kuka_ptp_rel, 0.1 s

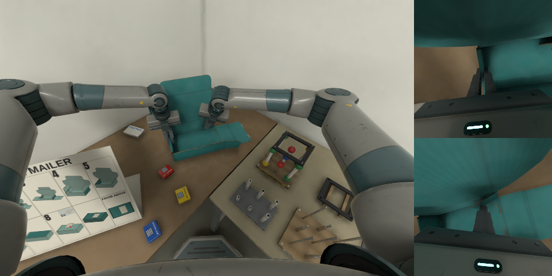R joints 79 24 -94 95 -117 66 -93, 692 -22 52, 33 20 -92, -14 -96 -25, 0. L joints 88 34 -105 101 -95 75 -97, 603 161 46, 0 0 -100, 26 -97 0, 9. Torso joints 754. Base. Head -2 50. Camera 134 -2 624, 64 -2 -77, -4 -100 0

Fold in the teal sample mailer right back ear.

L: PTP_REL {A1 0.00, A2 -0.07, A3 0.01, A4 -0.23, A5 0.24, A6 0.10, A7 -0.37}
L: GRIP(6.7)
